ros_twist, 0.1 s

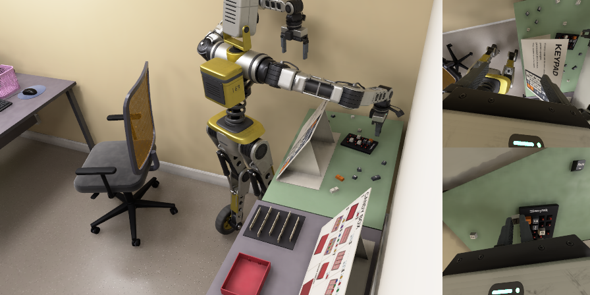R 411 -498 62, 0 0 -100, -96 -29 0, 15. L 260 -131 422, 0 0 -100, 0 -100 0, 110. Base. Camera -1010 -1199 1197, 47 64 -61, 74 -66 -12

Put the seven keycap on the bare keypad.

right_twist: {linear: {x: -0.093, y: 0.144, z: -0.022}, angular: {x: -0.01, y: 0.07, z: -0.34}}
right_gripper: {position: 0.012}
left_twist: {linear: {x: 0.000, y: 0.000, z: 0.000}, angular: {x: 0.00, y: 0.00, z: 0.00}}
left_gripper: {position: 0.110}
cmd_vel: {linear: {x: 0.000, y: 0.000}, angular: {z: 0.00}}
